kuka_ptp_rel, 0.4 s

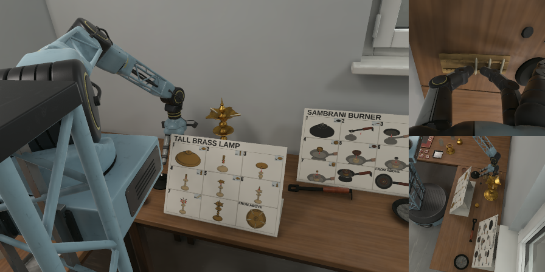R joints -30 87 -41 68 61 50 153, 826 101 48, -5 0 -100, -100 -3 5, 12, tips 0 -19 176, 30 125 157, 0 16 178, -30 125 157. Torso joints 732. Camera -279 -336 805, 83 23 -50, 22 -97 -7

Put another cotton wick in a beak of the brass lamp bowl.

PTP_REL {A1 0.34, A2 0.86, A3 0.23, A4 -0.94, A5 0.02, A6 -0.26, A7 0.28}
GRIP(12.5)
